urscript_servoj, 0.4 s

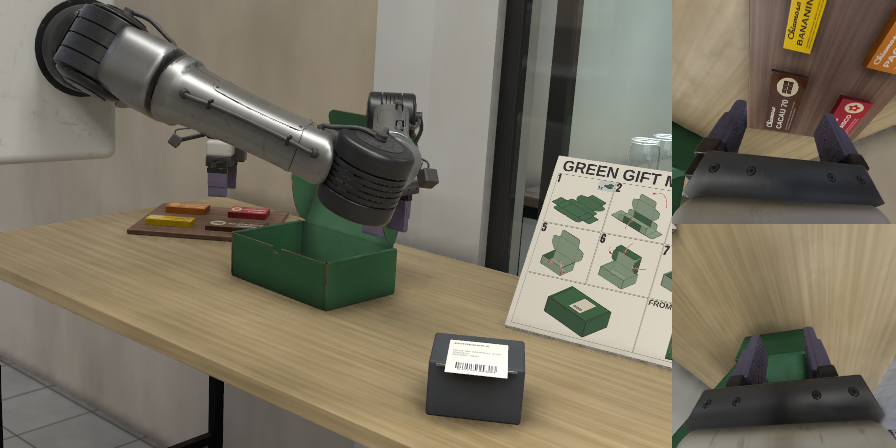R joints 58 49 -64 109 71 -98 -47, 488 -256 162, 0 0 -100, -98 -19 0, 46. L joints 57 57 -68 98 72 -85 0, 509 354 103, 0 0 -100, 62 78 0, 84. Torso joints 350. Base. Camera -422 -1490 532, 54 81 -24, 84 -54 4
servoj([1.0178, 0.8607, -1.1090, 1.9082, 1.2446, -1.7061, -0.8181]) # right
rq_move(131) # right
servoj([0.9867, 0.9937, -1.1952, 1.7097, 1.2532, -1.4907, -0.0045]) # left
rq_move(28) # left
set_torso([0.350])
set_base([0.000, 0.000, 0.0000])

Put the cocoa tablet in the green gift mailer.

servoj([0.9348, 0.9718, -1.2136, 1.6572, 1.2142, -1.4225, -0.0518]) # left
